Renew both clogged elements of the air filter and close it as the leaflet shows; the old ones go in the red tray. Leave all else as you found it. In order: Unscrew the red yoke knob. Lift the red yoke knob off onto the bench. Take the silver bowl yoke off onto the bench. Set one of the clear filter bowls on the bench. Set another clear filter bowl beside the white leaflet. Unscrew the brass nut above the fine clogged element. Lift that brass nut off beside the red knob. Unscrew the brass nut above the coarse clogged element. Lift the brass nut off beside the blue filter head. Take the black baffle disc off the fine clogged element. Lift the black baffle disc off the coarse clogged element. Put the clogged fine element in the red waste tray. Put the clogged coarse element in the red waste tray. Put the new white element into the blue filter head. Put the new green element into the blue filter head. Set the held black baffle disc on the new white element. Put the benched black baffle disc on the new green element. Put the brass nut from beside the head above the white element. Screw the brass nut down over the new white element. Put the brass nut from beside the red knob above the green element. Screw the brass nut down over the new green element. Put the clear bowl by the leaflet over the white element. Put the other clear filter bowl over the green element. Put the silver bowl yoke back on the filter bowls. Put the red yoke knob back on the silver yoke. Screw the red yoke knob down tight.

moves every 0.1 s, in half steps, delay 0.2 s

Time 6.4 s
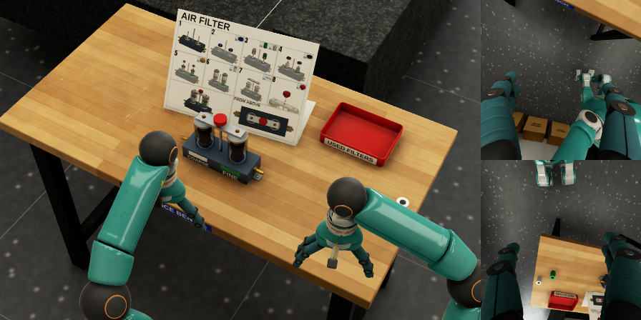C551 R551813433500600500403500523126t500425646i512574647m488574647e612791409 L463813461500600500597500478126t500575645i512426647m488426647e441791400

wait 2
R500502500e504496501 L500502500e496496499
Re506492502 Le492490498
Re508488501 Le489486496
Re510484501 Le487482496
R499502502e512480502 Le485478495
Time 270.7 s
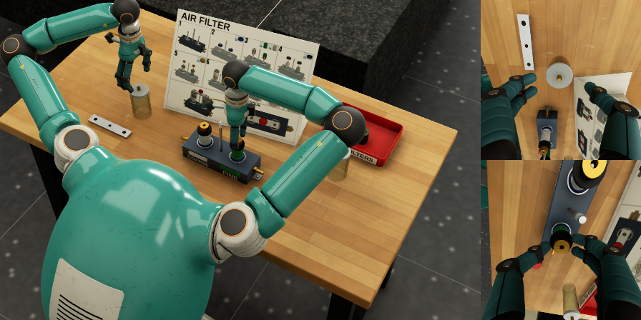C551 R500848550500600500492500600029t500477645i512523647m488523647e561790507 L429842604501600500550500586074t500546646i512455646m488455646e359803585

Rt500504499i500497499m500497499
Rt500519492i500486495m500486495
R500500500t500532482i500475489m500475489
R500500500500508500500t500536477i500472486m500471485
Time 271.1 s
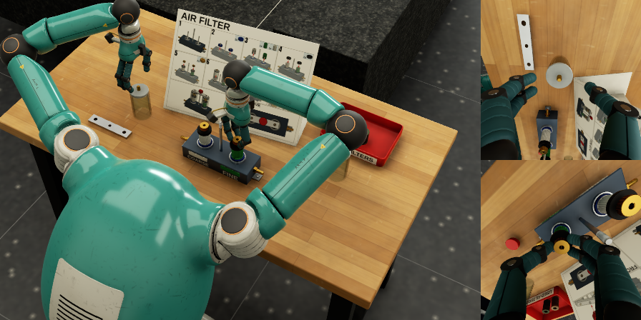C551 R500848550500600500452500587018t500482645i512517646m488517646e562792508 L429843604501600500550500586074t500546646i512455646m488455646e359802585

R499498502500550500500t500534478i500475487m500472486
R499498502500594500500t500533480i500476488e490474493
R499498502500616500500
R497498501500622500500t500532481i500477489
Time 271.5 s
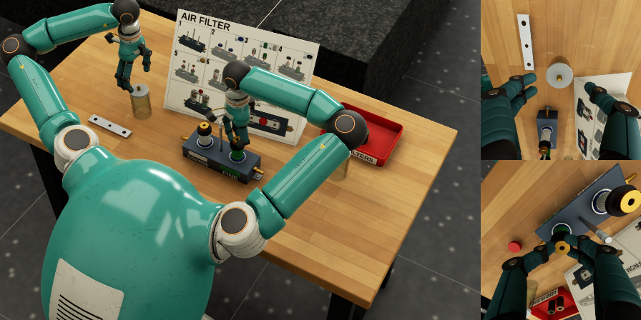C551 R500848550500600500474500597013t500484644i512513645m488515646e561790507 L429843604501600500550500586074t500546646i512455646m488455646e359803585

R497498501500622500500e488470492
R497498501500622500500
R499498502500622500500m500473487e487468489
R500498500499620502500t500525487i500483492m500479491
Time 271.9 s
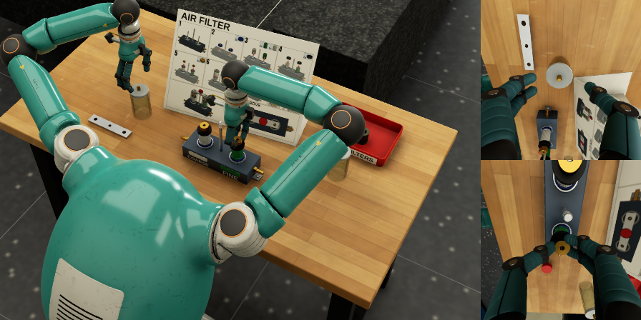C551 R500848551500600500559499581013t500484644i512513645m488515646e559784505 L429842604501600500550500587074t500546646i512455646m488455646e359802585

R500498500499620502500t500509497i500494498m500493498
R500498500500612500500t500499500i500501500m500501500e485472489
R500498500500570500500t500498500i500502500m500502500
R499500497500518500500t500497500i500502500m500503500
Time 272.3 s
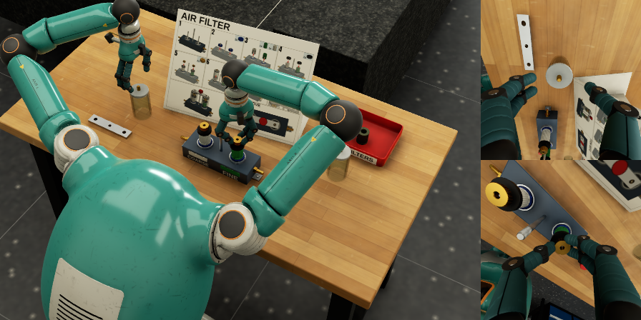C551 R500848551500600500600500506014t500484644i512514645m488516646e556778503 L429843604501600500550500586074t500546646i512455646m488455646e359803585

R499500497500456500500t500496500i500503500m500503500
R499500497500406500500t500493500i500507500m500506500
R501500498500382500500t500495500i500508500e514526509
R501500498500380500500t500496501
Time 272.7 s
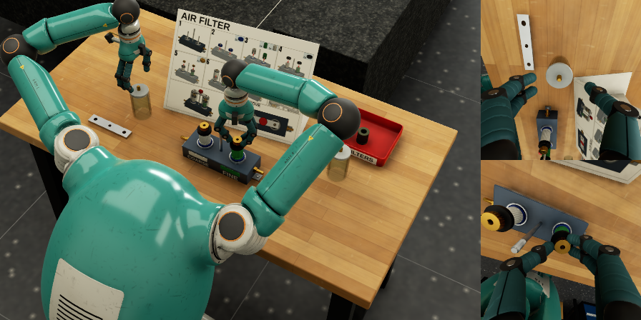C551 R500848551500600500600500509023t500480645i512518646m488520646e557780504 L429842604501600500550500586074t500546646i512455646m488455646e359803585

R503500499500380500500i500503501
R503500499498380499500e512526510
R502500501500380500500
R500500500500380500500t500504500i500496500m500496500
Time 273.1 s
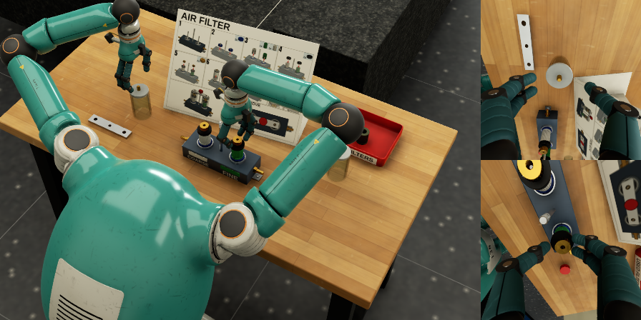C551 R500848550500600500556500583033t500475645i512525646m488524647e560786506 L429843604501600500550500586074t500546646i512455646m488455646e359803585

R503502499500378500500t500511500i500488500m500489500e508526509
R502502501500386500500t500510497i500492498m500493498
R502500501500430500500t500502500i500497500m500498500
R499500502500484500500t500503499i500498499m500498499
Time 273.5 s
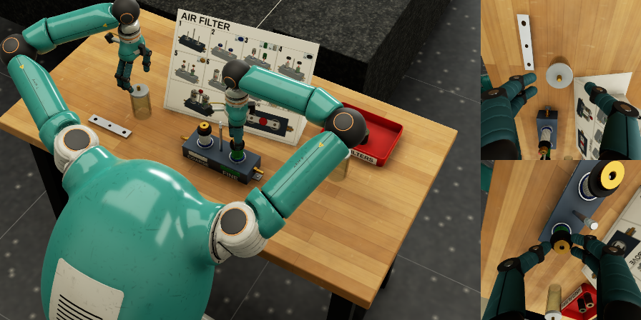C551 R500848550500600500471500596021t500481646i512519647m488519647e562792508 L429843604501600500550500586074t500546646i512455646m488455646e359803585

R499500502500546500500t500518493i500487496m500486496
R498500499500594500500t500531484i500476490m500476490e492474491
R497500501500616500500
R497498501500620500500t500531482i500477489m500477489
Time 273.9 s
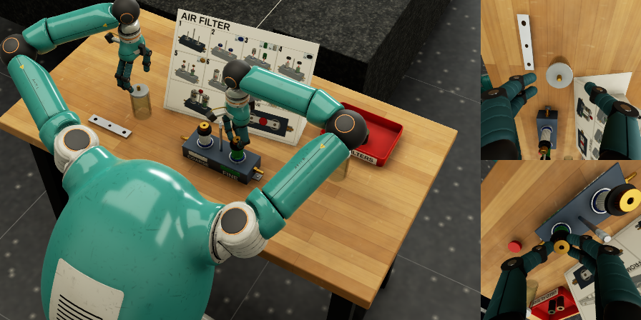C551 R500848550500600500474500597015t500483645i512515646m488515646e561790507 L429842604501600500550500586074t500546646i512455646m488455646e359802585

R499498502500620500500t500532480i500476488m500475488e489470488
R499498502500622500500
R499498502500622500500t500532481
R499498502500620500500t500524487i500482492m500481492e487470489
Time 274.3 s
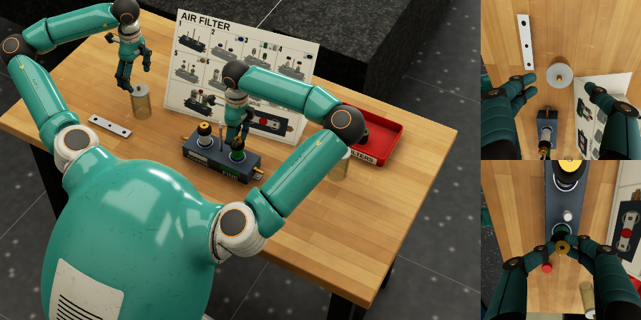C551 R500848551500600500559500581013t500484644i512514645m488515645e559784505 L429843604501600500550500586074t500546646i512455646m488455646e359803585

R499498502500620500500t500509497i500494498m500493498
R500498500500612500500t500499500i500501500m500501500
R498498499500572500500t500498500i500502500m500502500
R498500499500518500500t500497500i500502500m500502500
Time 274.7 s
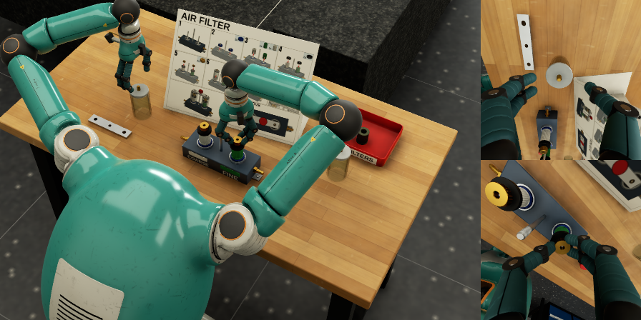C551 R500848551500600500600500506015t500484645i512515646m488516646e556779503 L429842604501600500550500586074t500546646i512455646m488455646e359803585

R499500497500454500500t500496500i500503500m500503500e503508503
R501500496500406500500t500494500i500507500m500506500
R501500498500384500500i500507500m500506500
R501502498500380500500t500496500m500504500e513528511
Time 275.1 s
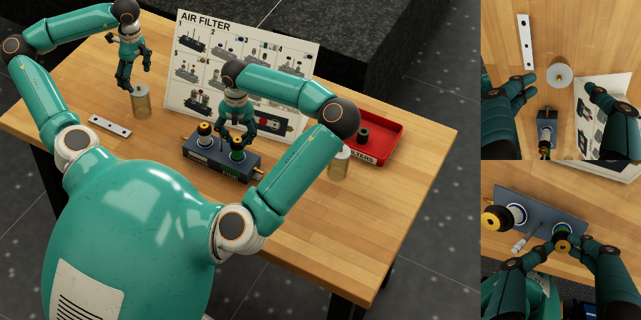C551 R500848551500600500600500509023t500480645i512519646m488520646e557780504 L429843604501600500550500586074t500546646i512455646m488455646e359803585

R502502501500378500500i500502500
R503500499500378500500t500498501e510526509
R502500501500380500500
R502498501500380500500t500503500i500496500m500497500e508524509
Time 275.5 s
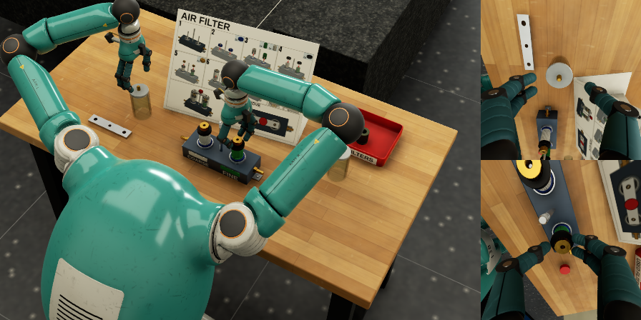C551 R500848551500600500556500583032t500475645i512525646m488524646e560786506 L429842604501600500550500587074t500546646i512455646m488455646e359803585

R502500501500380500500t500511500i500489500m500489500
R502502501500388500500t500509497i500493498m500493498
R501502498498430499500t500502500i500498500m500498500
R500500500501482498500i500496500m500496500e498496499
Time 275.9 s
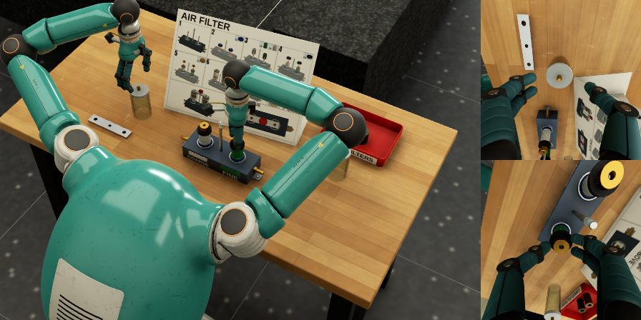C551 R500848551500600500471500596022t500480645i512519647m488519646e562792508 L429842604501600500550500586074t500546646i512455646m488455646e359803585

R498498499500546500500t500507498i500495499m500495499
R498498499500594500500t500523490i500483494m500483494
R498500499500616500500t500535480i500475487m500474487e492474491
R497500501500620500500t500534478i500473486m500472485
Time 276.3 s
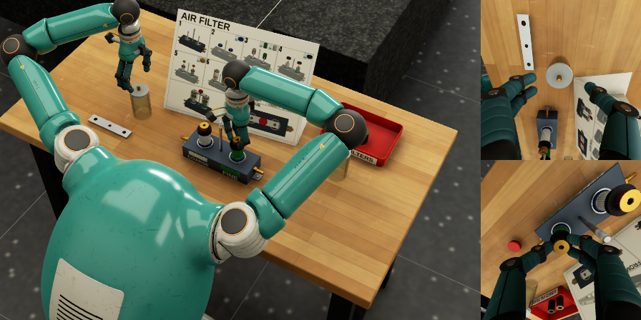C551 R500848550500600500475500597017t500482645i512516646m488517646e561790507 L429843604501600500550500586074t500546646i512455646m488455646e359803585

R497498501500622500500t500534478i500473486m500470485e488470490
R499498502500622500500t500534479
R499498502500620500500t500533479i500475487e487470489
R499498502500620500500t500526486i500481491m500476489
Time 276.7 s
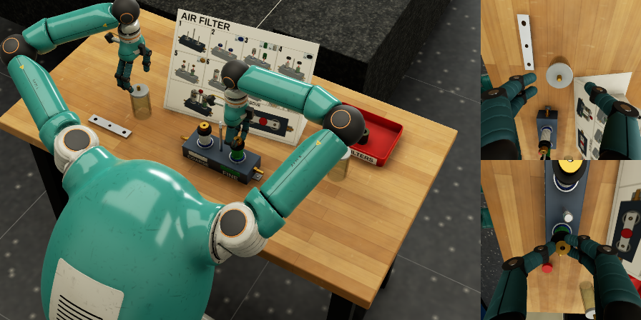C551 R500848551500600500559500581012t500485644i512513645m488516646e559784506 L429843604501600500550500587074t500546646i512455646m488455646e359803585

R500498500500622500500t500509496i500493497m500491497
R500498500500612500500t500499500i500501500m500501500e487470488
R501498498500570500500t500498500i500502500m500502500
R499498497500518500500t500497500i500503500m500503500
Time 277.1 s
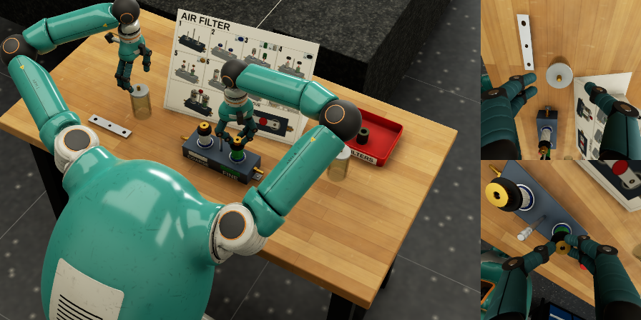C551 R500848551500600500600500506014t500484644i512514645m488517646e556778504 L429843604501600500550500586074t500546646i512455646m488455646e359803585

R499500497500454500500t500497500i500503500m500503500
R501500498500406500500t500494500i500506500m500505500
R501500498500384500500t500495501i500507501e513528511
R501500498500380500500t500496501
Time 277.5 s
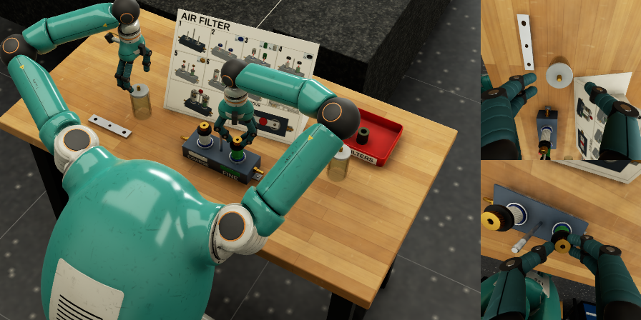C551 R500848551500600500600500509022t500480644i512519646m488520646e557780504 L429843604501600500550500586074t500546646i512455646m488455646e359803585

R501502498500380500500i500503501e512526508
R503502499500380500500t500498500
R502500501500380500500t500499500
R502500501500378500500t500503500i500496500m500497500e508524509
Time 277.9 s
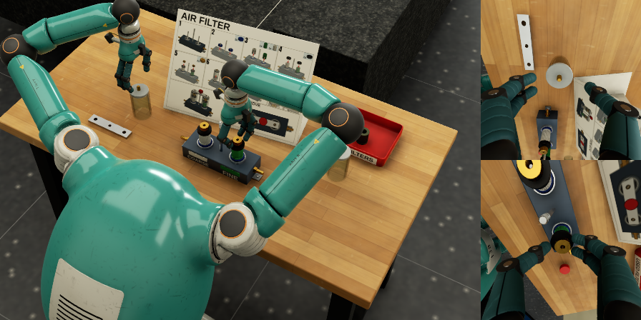C551 R500848550500600500556500583032t500476645i512525647m488524646e560786506 L429843604501600500550500586074t500546646i512455646m488455646e359803585

R502500501498380499500i500495500m500496500
R502500501498388499500t500504500i500495500m500496500
R502500501500428500500t500504500i500495500m500496500
Rt500504500i500495500m500496500
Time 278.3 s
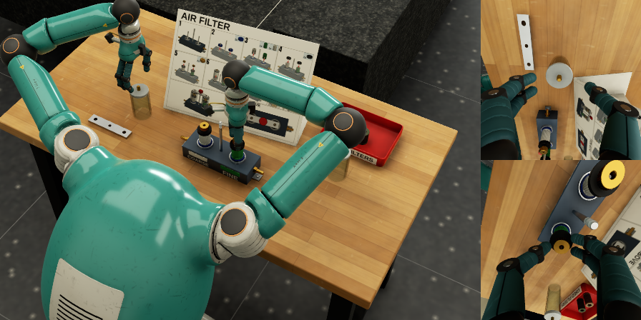C551 R500848551500600500471500596027t500478645i512521647m488521646e562792508 L429842604501600500550500586074t500546646i512455646m488455646e359803585

R500500500500496500500t500504500i500495500m500496500
Rt500504500i500495500m500496500
Rt500499500i500499500m500496500
R500500500500506500500t500501500i500499499m500501500
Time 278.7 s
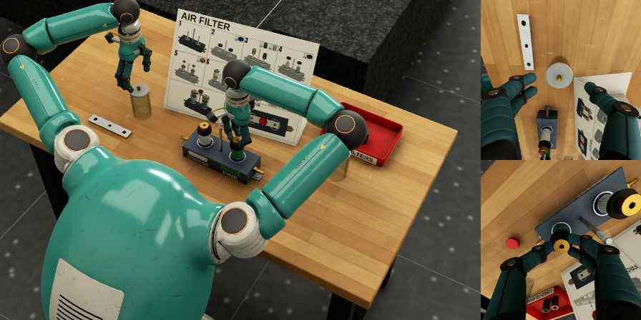C551 R500848551500600500451500587018t500481645i512516647m488517646e562793508 L429842604501600500550500586074t500546646i512455646m488455646e359803585

R498500499500530500500t500515494i500488495m500490496
R498500499500554500500t500530485i500477490m500479491e493482496
R498500499500568500500t500537476i500470485m500471485
R498500499500572500500
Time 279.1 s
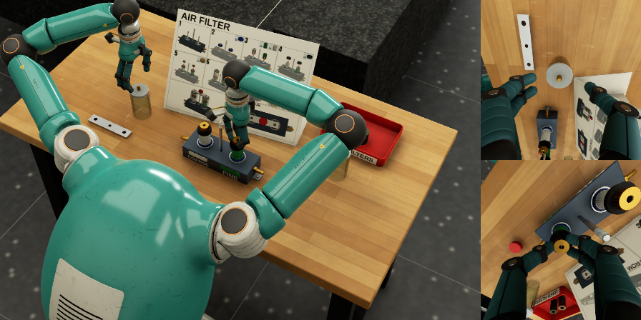C551 R500848551500600500470500595015t500483645i512514646m488515646e561791508 L429842604501600500550500586074t500546646i512455646m488455646e359803585

R498500499500570500500t500536477i500471485m500472485
R496498501500570500500
R496498501500572500500t500535478e492478493
R496498501500572500500
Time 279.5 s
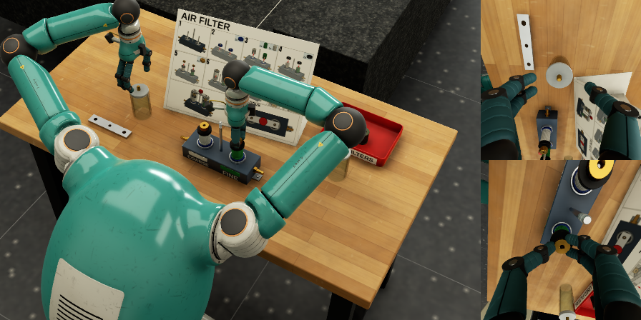C551 R500848550500600500528500596013t500484644i512514646m488514645e561788507 L429843604501600500550500586074t500546646i512455646m488455646e359803585

R497500501500570500500
R497500501500566500500
R497500501500542500500
R499500502500516500500
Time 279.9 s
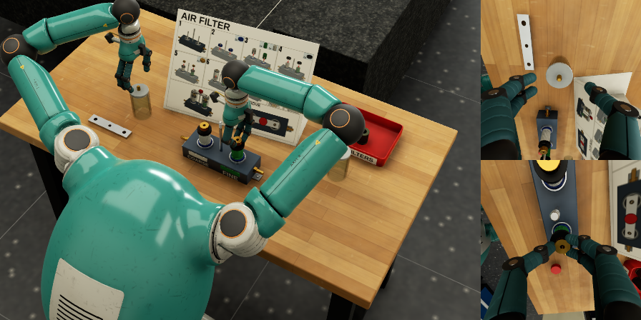C551 R500848551500600500569500572013t500484644i512514646m488515646e559785505 L429842604501600500550500586074t500546646i512455646m488455646e359803585

R500500500
hold
R500500500500508500500
R500500500500544500500e495486494
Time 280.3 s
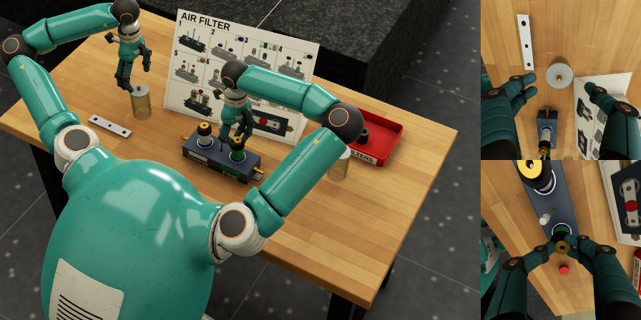C551 R500848551501600500572500570012t500484644i512513646m488515646e559784506 L429842604501600500550500586074t500546646i512455646m488455646e359803585

R500500500500580500500
R503500499499586502500i500475487m500469484
R503500497499576502500i500478488m500467483e492482491
R504500493498568499500i500487493m500464481
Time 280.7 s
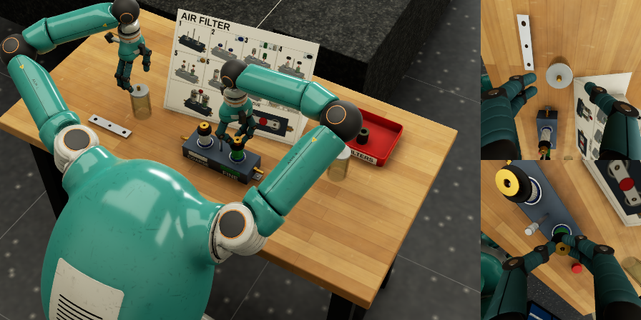C551 R499848552500600501595500531008t500486644i512504643m488519646e557781505 L429843604501600500550500587074t500546646i512455646m488455646e359803585

R503498497500562500500t500530481i500494497m500464482
R506500500500540500500t500531481i500494497m500463481
R508500501500516500500
R508500507
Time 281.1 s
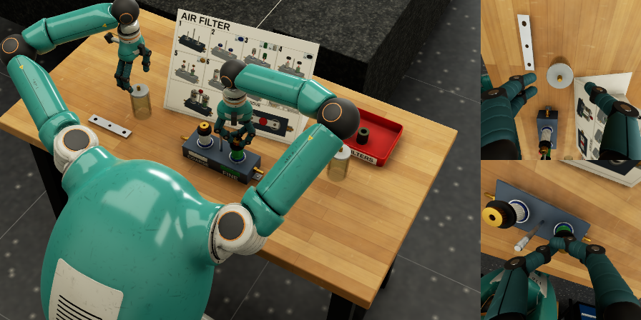C551 R499848550500600499600500491000t500489642i512491636m488515646e556778503 L429842604501600500550500586074t500546646i512455646m488455646e359803584

R512500510t500531480i500494497m500480490
Ri500491496m500493497
Rt500526483i500493497m500494498
Rt500522486i500493497m500494498
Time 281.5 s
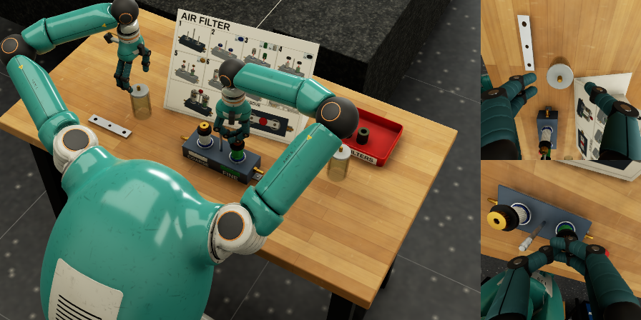C551 R498847551500600500599500489000t500496640i512493638m488494637e556778503 L429842604501600500550500586074t500546646i512455646m488455646e359802585

Rt500522486i500494497m500494498 L502502501
Rt500511493i500503502m500503502 L503512499
R511510499t500492502i500520507m500519507 L505526497
Rt500480504i500527508m500528508 L505542497
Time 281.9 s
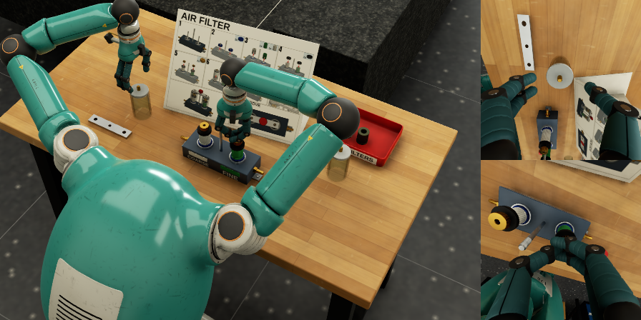C551 R498847551499600500599501489000t500496641i512494638m488495638e556778503 L429843604501600500550500586074t500546646i512455646m488455646e359803584

R508506501t500478504i500528508m500528508 L503548497
R506492500t500477504i500525506m500524506 L503542499
R513480500t500493501i500519505m500518505 L502532501t500495500i500505500m500506500
R532474498500492500500t500493501i500520503m500520503 L502522501t500488500i500512500m500513500
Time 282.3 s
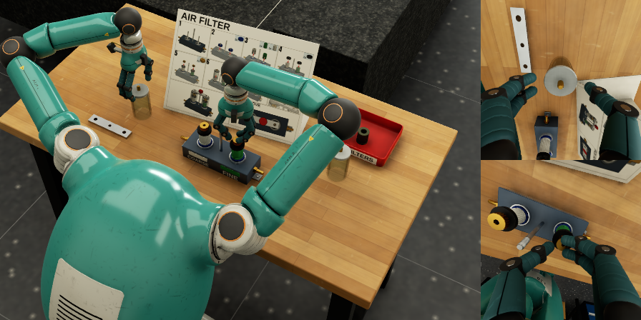C551 R500845551500600500599500489024t500475645i512516645m488517644e556777503 L429853603501600500550500587074t500546646i512455646m488455646e358805584

R554474494500482500500t500488500i500517501m500518501 L498516499i500512500
R582488494500468500500t500481500i500519500m500519500e540516454 Lt500488500i500512500m500512500
R602500495500454500500 L500504500t500498499i500501500m500501500
R610502491500448500500 Lt500492498i500505499m500505499
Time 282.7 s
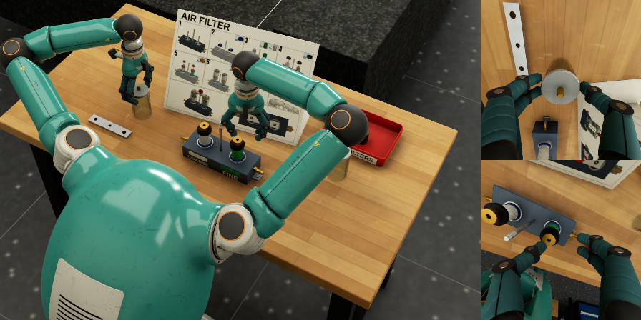C551 R511841551500600500600500502059t500462646i512538647m488539647e562779496 L429856603501600500550500587051t500535646i512466647m488467646e357806584

R610500491500448500500 L500498500t500481494i500513497m500513497
R610502491501446498500 L500486500t500471490i500522494m500522494
R612504491501446498500e530528451 L500474500t500473491i500522494
R615506488499446497500e524522451 L502460501t500472491i500525494m500524494
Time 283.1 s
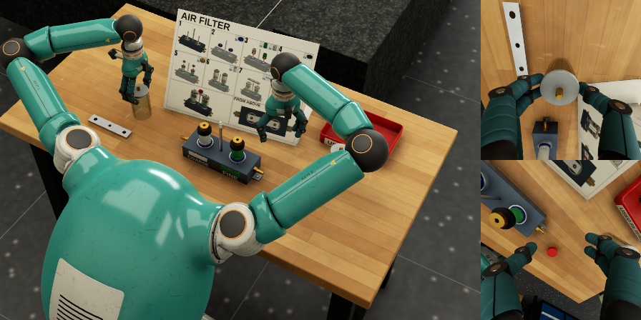C551 R534841549500600500592500540075t500453646i512545647m488546647e572787484 L429855603501600500550500586047t500532644i512467646m488468646e357806584

R613506487499446497500 L502454501
R607506488500446500500 L500460500
R593502490500448500500 L500472500m500523494
R569500493501456498500 L500486500
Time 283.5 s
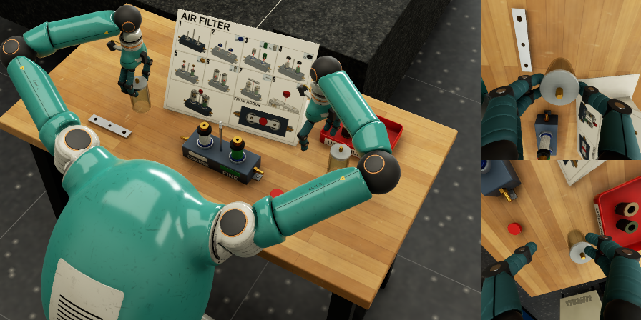C551 R558842547500600500569500572075t500453646i512545647m488546647e577792475 L430847603501600500550500587046t500532645i512468646m488469646e358804585

R545500497501468498500
R521500498501484498500
hold
R500500500
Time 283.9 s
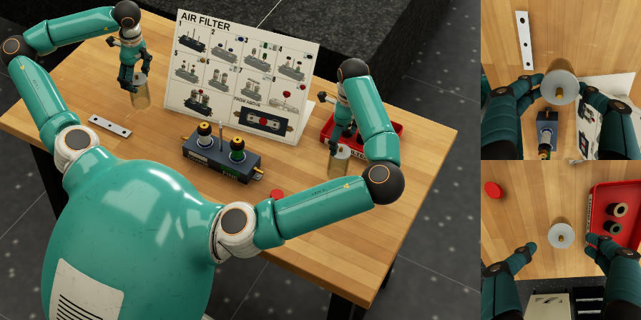C551 R569842546500600500550500586075t500453646i512545647m488546647e578795472 L430845603501600500550500587046t500532645i512468646m488469646e359804585

R499500502500500500500
hold
R498504499 L503498497
R498520499 L514492488
R498538499 L529482476e524490512
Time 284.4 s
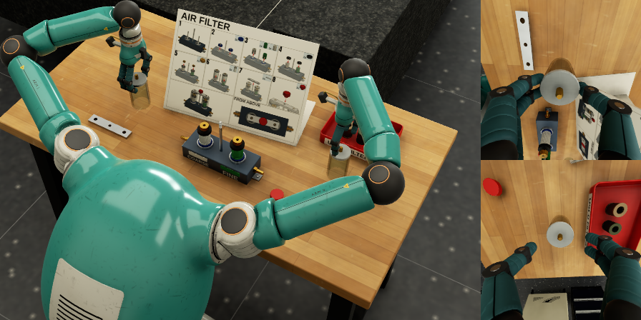C551 R569842546500600500550500587075t500453646i512545647m488546647e578795472 L430845603501600500550500587046t500532645i512468646m488469646e359804585

R499550497 L549472459e542486520
R499554497t500505500i500496500m500495500 L566462445e563480526
R498544499t500512500i500489500m500488500 L576456438
R497526501t500512500i500488500 L581452437
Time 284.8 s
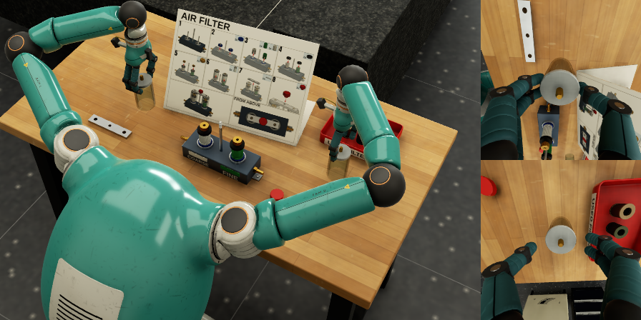C551 R569851546500600500550500586075t500453646i512545647m488546647e579798472 L437841597501600500550500586046t500532645i512468646m488469646e367801589

R498512499t500512500i500488500m500488500 L579454435
Rt500504500i500497500m500497500 L578456432
Rt500508499i500494499m500493499 L580456433498500499500e594458500
R500498500t500519495i500487497m500485497 L580456433e588444486
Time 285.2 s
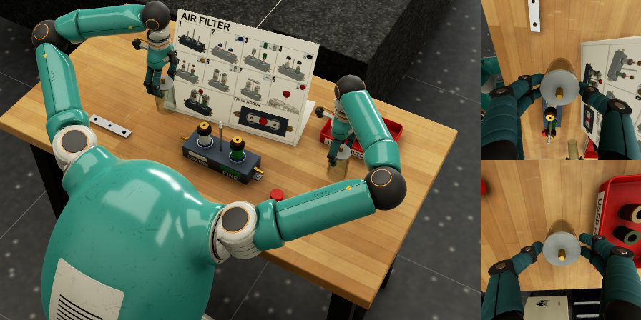C551 R569856546500600500550500587050t500466646i512533647m488534647e580799472 L455831583501600500550500586046t500532645i512468646m488469646e387795594

R500488500t500529490i500478494m500477494e496490501 L577462434e584448480
R501474498m500476493 L570476438e577464482
R500460500t500529489i500477493m500474492 L552496454
R500454500 L536516472
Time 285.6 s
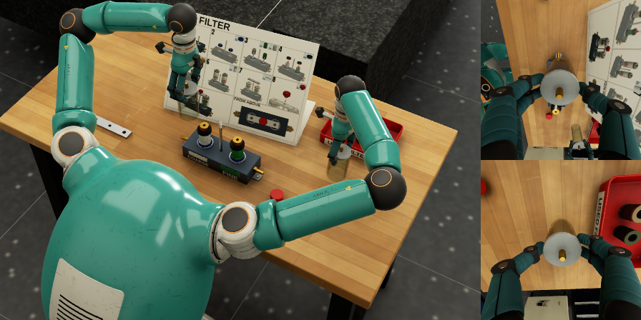C551 R569854546500600500550500586046t500469645i512532646m488533647e579797471 L472822569500600500550500586046t500532645i512468646m488469646e406785591

R499458502 L518542489
R499470502i500477494m500474493 L505560497
R500486500 L497568501
R500496500 L497564501
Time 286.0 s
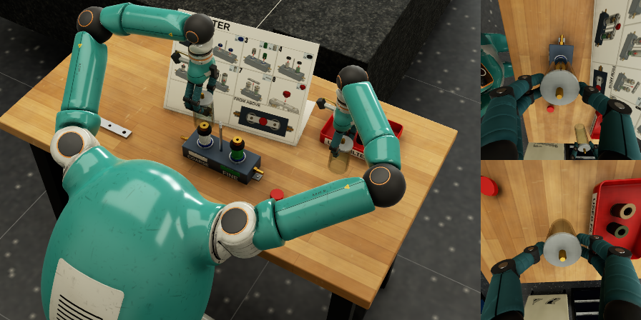C551 R569846546500600500550500587046t500469645i512531646m488533647e578795472 L479828564500600499550500587046t500532645i512468646m488469646e411787592

L498556499
L498546499
L500534500
L502524501
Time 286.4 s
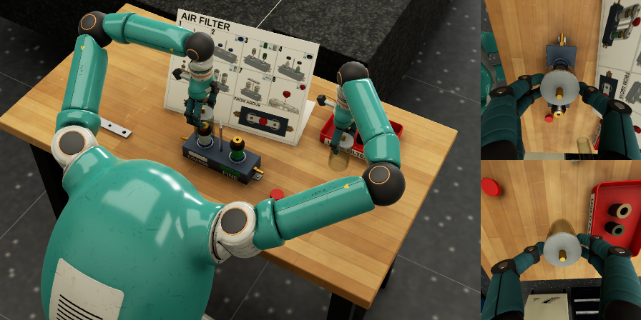C551 R569845546500600500550500587046t500469645i512531646m488533647e578795472 L478841564501600499550500586046t500532645i512468646m488469646e410793594

hold
hold
hold
L498502499t500474493i500523493m500520495
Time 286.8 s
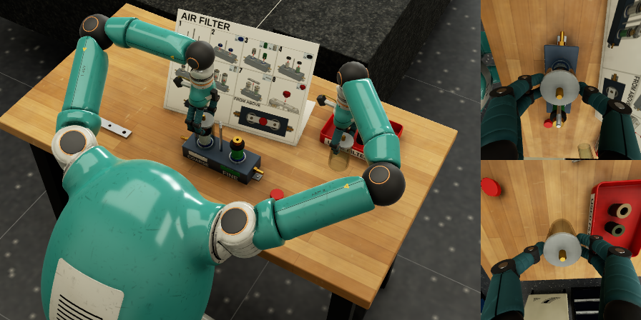C551 R569845546500600500550500587046t500469645i512531646m488533647e578795472 L478845564501600499550500586046t500532645i512468646m488469646e410795595

Lt500487499i500511499m500511499
Lt500505505i500492504m500496503
Lt500529504i500472503m500468503
Lt500540499i500467501m500463501
R500498500 Lt500535497i500471498m500468498
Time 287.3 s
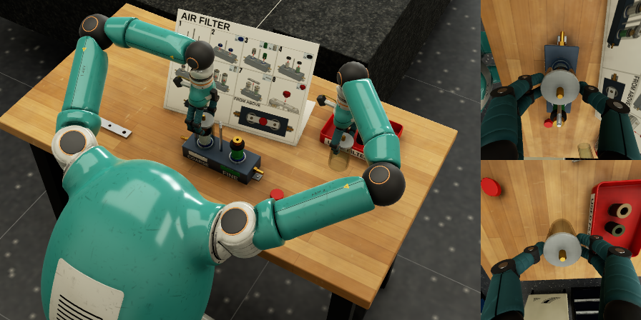C551 R569845546500600500550500587046t500469645i512531646m488533647e578795472 L478845564501600499550500586062t500540649i512459650m488461649e410795595

Lt500517496i500484497m500484497
Lt500507498i500489497m500491497
Lt500504498
R496498501 L500496500
